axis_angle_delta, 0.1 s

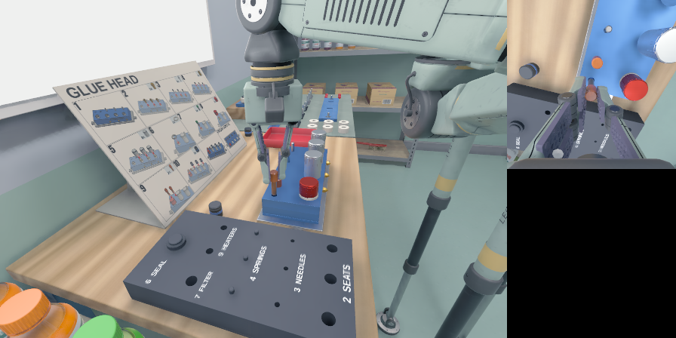R 527 230 69, 0 0 -100, -96 -27 0, 14. Base. Camera 434 593 277, 30 -82 -48, -95 -31 -6

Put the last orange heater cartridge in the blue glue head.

position: 0.0 0.0 -0.5; rotation: 0.90 0.07 -0.43 0.1; gripper: 0.8
base: 0.0 0.0 0.0
